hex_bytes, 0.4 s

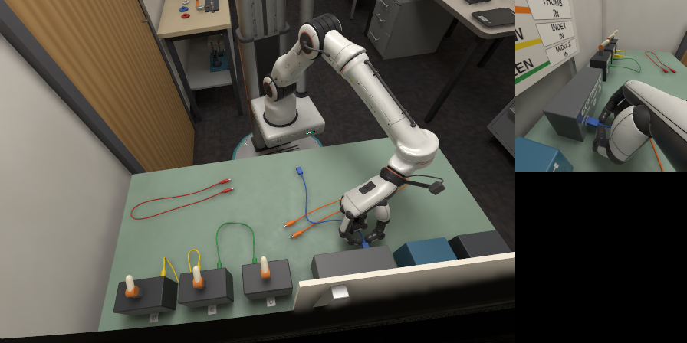R 233 719 225, 5 83 -56, -100 1 -7, 0, tips 22 51 155, 26 80 158, 10 64 89, -14 60 80, -31 59 72. Base. Camera 748, -8 82 56, 100 9 0

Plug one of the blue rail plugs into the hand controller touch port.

7BE8177E3800800800FFF800800800800800800800800800800800800800800800800800800
